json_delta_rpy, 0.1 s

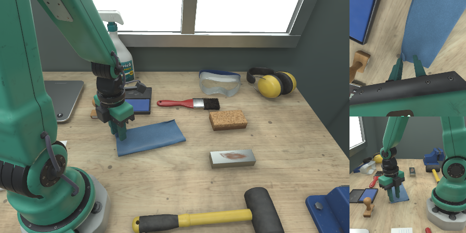R 215 108 25, -6 -3 -100, 3 -100 3, 28. Camera 13 -289 514, 53 47 -70, 68 -74 3

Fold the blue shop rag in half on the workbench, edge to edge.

{"arm": {"position": {"x": -0.2, "y": 3.0, "z": 0.0}, "rotation": {"roll": -0.1, "pitch": -0.3, "yaw": 0.0}}}
